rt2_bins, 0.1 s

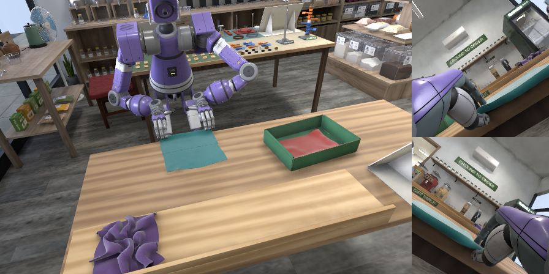R 459 -106 14, 76 0 -65, 65 0 76, 10, tips 15 33 124, 21 57 126, 4 59 126, -13 59 122. L 458 96 14, 77 -1 -64, -64 0 -77, 15, tips 15 -31 125, 21 -61 126, 4 -61 125, -13 -58 122. Base. Camera 1446 -86 658, -81 14 -57, 22 97 -7

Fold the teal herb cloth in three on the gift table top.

0 128 128 128 128 128 128 252 128 129 128 128 126 128 128 127 128 128 127 128 128 128 128 128 128 128 254 128 128 128 128 129 128 128 128 128 128 129 128 128 128 128
